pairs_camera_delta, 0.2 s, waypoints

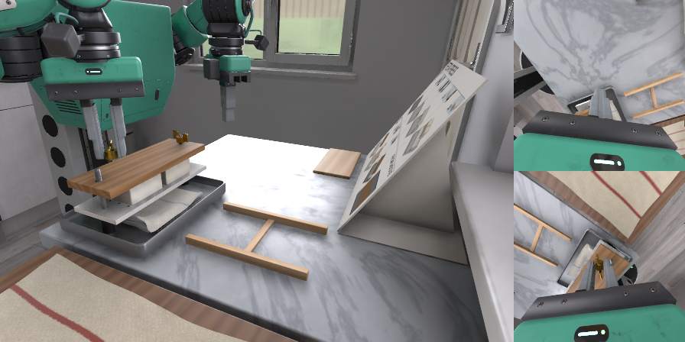R -208 -32 448, -1 92 39, -94 12 -31, 17. L -60 -117 667, -1 92 39, 52 34 -78, 0. Base. Camera 1089, 1 -92 -39

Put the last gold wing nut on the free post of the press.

R: position x=-26 y=+3 z=+12 rotation rx=+0.7 ry=-0.9 rz=+0.2 grip=-17 | L: position x=+0 y=+0 z=+0 | base forward=+0 left=+0 turn_left=+0.0
